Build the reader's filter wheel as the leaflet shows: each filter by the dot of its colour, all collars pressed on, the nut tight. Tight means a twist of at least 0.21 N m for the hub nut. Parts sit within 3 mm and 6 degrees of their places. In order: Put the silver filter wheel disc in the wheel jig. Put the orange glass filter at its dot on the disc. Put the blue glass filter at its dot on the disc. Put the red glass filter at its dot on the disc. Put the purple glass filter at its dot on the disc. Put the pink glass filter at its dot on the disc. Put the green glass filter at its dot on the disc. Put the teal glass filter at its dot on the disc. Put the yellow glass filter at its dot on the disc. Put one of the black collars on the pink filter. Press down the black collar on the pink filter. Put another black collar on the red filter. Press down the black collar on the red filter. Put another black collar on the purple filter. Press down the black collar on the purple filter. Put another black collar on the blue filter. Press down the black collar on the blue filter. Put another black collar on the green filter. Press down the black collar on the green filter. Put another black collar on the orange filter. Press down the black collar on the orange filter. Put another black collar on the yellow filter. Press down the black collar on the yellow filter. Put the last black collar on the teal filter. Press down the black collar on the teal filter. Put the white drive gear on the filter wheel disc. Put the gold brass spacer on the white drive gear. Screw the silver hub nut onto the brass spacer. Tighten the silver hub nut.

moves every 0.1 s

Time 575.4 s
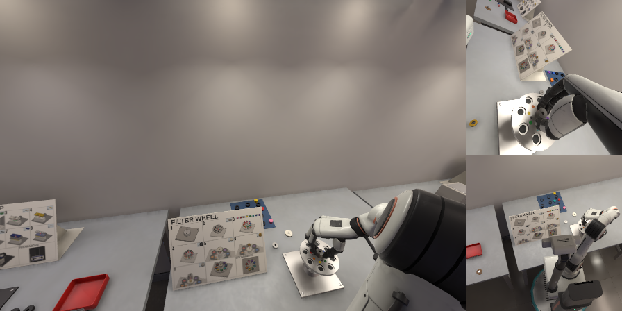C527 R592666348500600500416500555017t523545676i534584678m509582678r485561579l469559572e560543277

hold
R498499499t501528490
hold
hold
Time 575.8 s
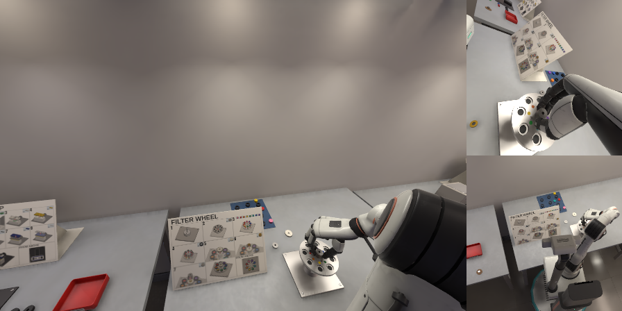C527 R591666348500600500416500555017t522545676i534584678m509582678r485561579l469559572e560543277

hold
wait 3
R500500500500498501500
R500501501500496503500
R500502502500496503500
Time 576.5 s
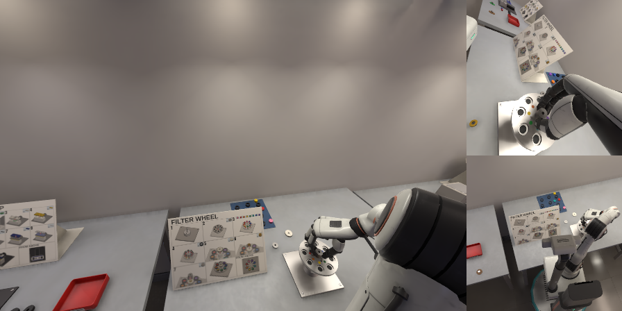C527 R591667349498600500415498552017t522545676i534584678m509582678r485561579l469559572e562544278

R500503502500496503500
R499502501
R499503500
R499502499
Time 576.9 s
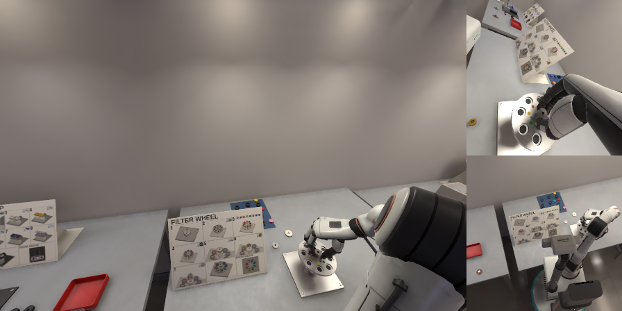C527 R591669349495600500413496549017t522545676i534584678m509582678r485561579l469559572e564545281

R499502499
R500502499
R500502499
hold
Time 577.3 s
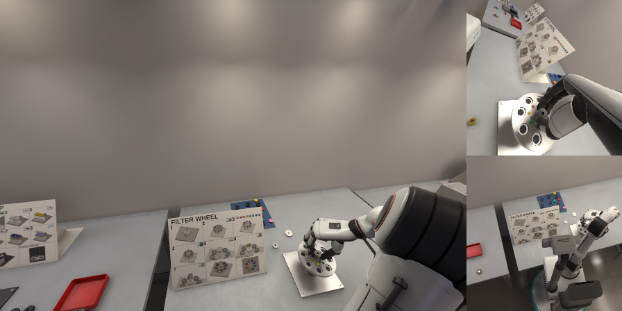C527 R591671349495600500413496549017t522545676i534584678m509582678r485561579l469559572e565546281

hold
hold
R499502499t500528491
R499507499
R500512499
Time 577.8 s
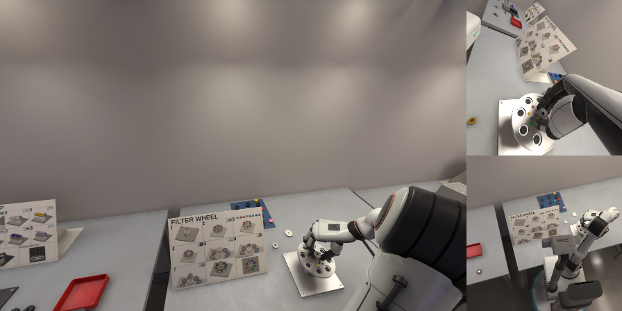C527 R591673349495600500413496549017t521544676i534583678m509582678r485561579l469559572e566546282

R500514499
R500516499
R500515499
R500513499
